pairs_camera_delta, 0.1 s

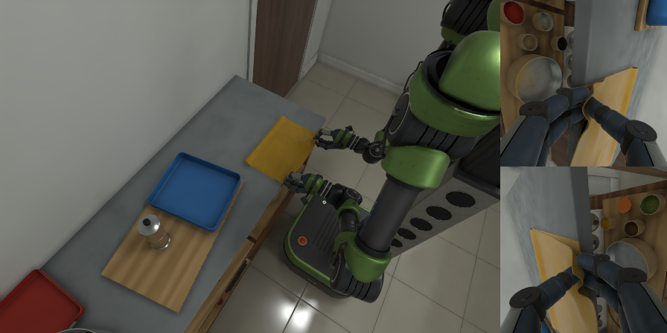R 284 -116 1220, -68 -6 73, 48 71 51, 0, tips 0 -6 145, 12 1 146, -12 3 147. L 147 57 1107, -68 -6 73, -48 -71 -51, 0, tips 0 6 145, 12 -2 147, -12 -2 147. Base. Camera 978, 4 -52 -85

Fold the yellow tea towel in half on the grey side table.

R: position x=+4 y=+0 z=-4 rotation rx=+0.0 ry=+0.0 rz=+0.0 grip=+1 thumb thumb_x=+0 thumb_y=+27 thumb_z=-17 index index_x=+0 index_y=-21 index_z=-13 middle middle_x=+0 middle_y=-23 middle_z=-13 | L: position x=+3 y=-1 z=-4 thumb thumb_x=+0 thumb_y=-27 thumb_z=-17 index index_x=+0 index_y=+22 index_z=-13 middle middle_x=+0 middle_y=+23 middle_z=-13 | base forward=+0 left=+0 turn_left=+0.0
